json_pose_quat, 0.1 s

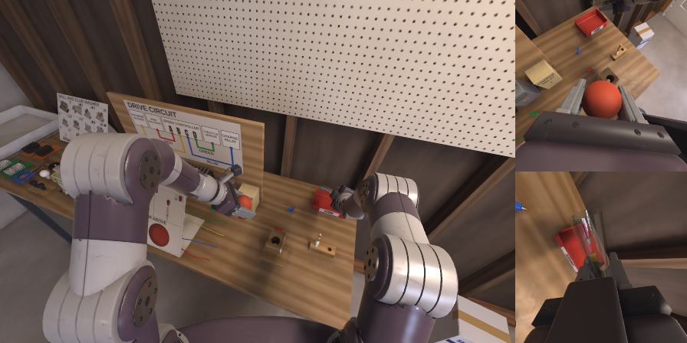R 622 -335 167, 78 -14 -61, 50 -45 74, 32. L 453 33 308, 22 -61 -76, -94 -34 0, 55. Base. Camera 25 -1 882, 72 0 -70, 0 -100 0
{"right": {"position": [0.622, -0.335, 0.167], "rotation": [0.281, 0.779, 0.445, 0.341], "gripper": 0.032}, "left": {"position": [0.453, 0.033, 0.308], "rotation": [0.198, 0.766, -0.541, 0.283], "gripper": 0.055}, "base": [0.000, 0.000, 0.000]}

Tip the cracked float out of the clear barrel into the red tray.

{"right": {"position": [0.642, -0.369, 0.132], "rotation": [0.344, 0.768, 0.455, 0.291], "gripper": 0.000}, "left": {"position": [0.453, 0.034, 0.308], "rotation": [0.198, 0.766, -0.542, 0.283], "gripper": 0.046}}
